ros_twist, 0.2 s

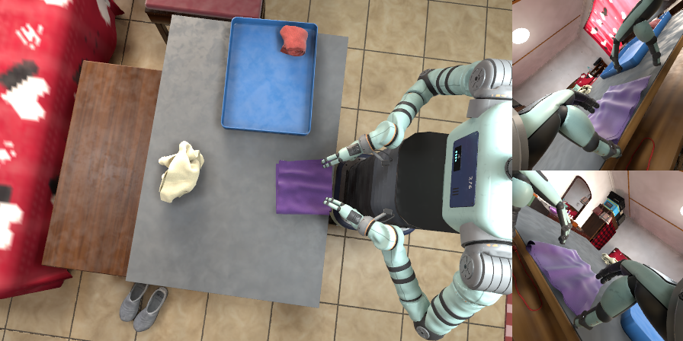R 371 -27 855, 32 25 -91, 85 34 39, 70, tips 13 -2 105, 17 80 105, 3 81 105. L 351 121 852, 34 -19 -92, -85 35 -39, 70, tips 12 2 105, 18 -81 105, 3 -81 105. Base. Camera 616 173 2034, 2 -12 -99, -99 -13 0

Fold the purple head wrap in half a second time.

right_twist: {linear: {x: -0.005, y: 0.029, z: -0.054}, angular: {x: 0.03, y: -0.25, z: -0.56}}
right_gripper: {position: 0.069}
right_thumb: {thumb_x: 0.000, thumb_y: 0.000, thumb_z: 0.000}
right_index: {index_x: 0.000, index_y: 0.000, index_z: 0.000}
right_middle: {middle_x: 0.000, middle_y: 0.000, middle_z: 0.000}
left_twist: {linear: {x: 0.002, y: 0.016, z: -0.054}, angular: {x: -0.18, y: -0.20, z: 0.50}}
left_gripper: {position: 0.070}
left_thumb: {thumb_x: 0.000, thumb_y: 0.000, thumb_z: 0.000}
left_index: {index_x: 0.000, index_y: 0.000, index_z: 0.000}
left_middle: {middle_x: 0.000, middle_y: 0.000, middle_z: 0.000}
cmd_vel: {linear: {x: 0.000, y: 0.000}, angular: {z: 0.00}}
